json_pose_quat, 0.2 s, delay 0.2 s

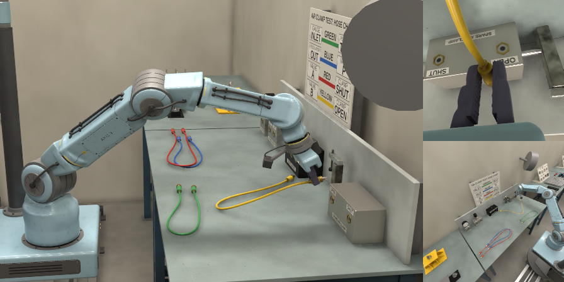R 736 -185 983, 42 -1 -91, 1 100 -1, 13. Base. Camera 248 -1554 1519, 15 94 -30, 99 -16 2
{"arm": {"position": [0.736, -0.185, 0.983], "rotation": [0.215, 0.002, 0.977, -0.005], "gripper": 0.013}, "base": [0.000, 0.000, 0.000]}

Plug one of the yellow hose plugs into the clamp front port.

{"arm": {"gripper": 0.000}}
